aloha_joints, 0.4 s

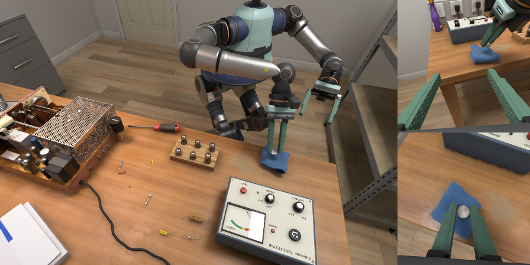R joints 105 43 -103 92 67 -80 -100, 594 -290 61, 50 -28 -82, -49 -87 0, 22. L joints 60 20 -57 95 -125 42 6, 562 -92 94, 52 -79 -33, -84 -54 -1, 80. Torso joints 127. Camera 838 -695 574, -60 32 -74, 46 89 1
[1.051, 0.342, -0.992, 1.659, -2.179, 0.729, 0.103, 1.00, 1.835, 0.759, -1.796, 1.601, 1.161, -1.392, -1.747, 0.27, 0.127]

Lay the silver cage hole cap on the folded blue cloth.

[1.051, 0.343, -0.992, 1.659, -2.178, 0.729, 0.103, 1.00, 1.791, 0.755, -1.808, 1.576, 1.128, -1.346, -1.742, 0.00, 0.127]
